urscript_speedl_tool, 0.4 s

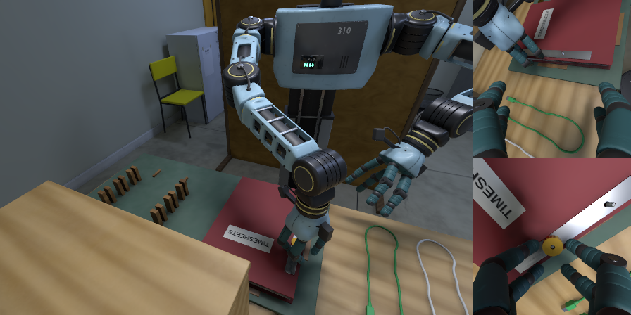R 127 466 299, -1 100 0, 87 0 49, 31, tips 18 -23 131, 19 24 131, -19 19 130, -19 -19 130. L 283 380 380, -64 73 -21, 12 37 92, 112, tips 18 66 131, 19 -66 131, -19 -67 131, -19 66 131. Base. Camera 519, -3 57 82, 100 5 0

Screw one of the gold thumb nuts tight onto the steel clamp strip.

speedl(in_tool([0.016, 0.034, 0.000, 0.01, -0.01, -2.17]), a=5) # right
rq_move(186) # right
set_thumb([0.000, 0.000, 0.000]) # right
set_index([0.000, 0.000, 0.000]) # right
set_middle([0.000, 0.000, 0.000]) # right
set_ring([0.000, -0.003, 0.001]) # right
speedl(in_tool([0.000, 0.000, 0.000, 0.00, 0.00, 0.00]), a=5) # left
rq_move(0) # left
set_thumb([0.000, 0.000, 0.000]) # left
set_index([0.000, 0.000, 0.000]) # left
set_middle([0.000, 0.000, 0.000]) # left
set_ring([0.000, 0.000, 0.000]) # left
set_base([0.000, 0.000, 0.000])
